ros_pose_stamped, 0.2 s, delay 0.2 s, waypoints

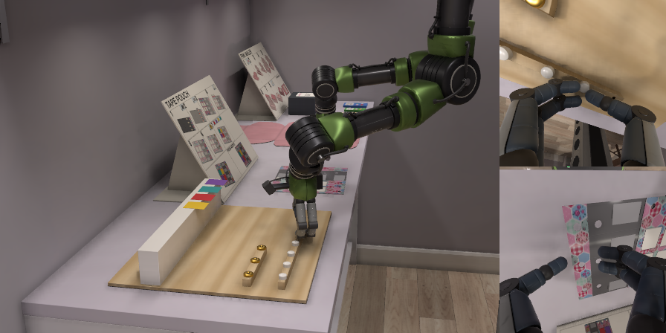R 456 -129 30, -5 21 -98, -22 95 21, 40, tips 0 -29 130, 12 28 130, -12 28 131. L 334 410 26, 0 0 -100, 52 -86 0, 5, tips 0 12 130, 12 -12 131, -12 -8 131. Base. Camera -81 1583 562, 40 -87 -29, -91 -41 -3
right_pose: {position: {x: 0.4561, y: -0.1285, z: 0.0295}, orientation: {x: 0.112, y: -0.988, z: -0.105, w: 0.012}}
right_gripper: {position: 0.0401}
right_thumb: {thumb_x: 0.0000, thumb_y: -0.0293, thumb_z: 0.1297}
right_index: {index_x: 0.0115, index_y: 0.0278, index_z: 0.1305}
right_middle: {middle_x: -0.0115, middle_y: 0.0279, middle_z: 0.1306}
left_pose: {position: {x: 0.3340, y: 0.4100, z: 0.0263}, orientation: {x: 0.964, y: 0.268, z: -0.002, w: 0.001}}
left_gripper: {position: 0.0047}
left_thumb: {thumb_x: 0.0000, thumb_y: 0.0120, thumb_z: 0.1296}
left_index: {index_x: 0.0115, index_y: -0.0119, index_z: 0.1311}
left_middle: {middle_x: -0.0115, middle_y: -0.0079, middle_z: 0.1307}
base: {forward: 0.0000, left: 0.0000, turn_left: 0.000}

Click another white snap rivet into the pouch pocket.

right_pose: {position: {x: 0.4563, y: -0.1286, z: 0.0297}, orientation: {x: 0.112, y: -0.988, z: -0.105, w: 0.012}}
right_gripper: {position: 0.0400}
right_thumb: {thumb_x: 0.0000, thumb_y: -0.0297, thumb_z: 0.1300}
right_index: {index_x: 0.0115, index_y: 0.0281, index_z: 0.1303}
right_middle: {middle_x: -0.0115, middle_y: 0.0283, middle_z: 0.1306}
left_pose: {position: {x: 0.3339, y: 0.4111, z: 0.0253}, orientation: {x: 0.964, y: 0.267, z: -0.001, w: -0.001}}
left_gripper: {position: 0.0010}
left_thumb: {thumb_x: 0.0000, thumb_y: 0.0096, thumb_z: 0.1295}
left_index: {index_x: 0.0115, index_y: -0.0088, index_z: 0.1308}
left_middle: {middle_x: -0.0115, middle_y: -0.0087, middle_z: 0.1306}
base: {forward: 0.0000, left: 0.0000, turn_left: -0.001}
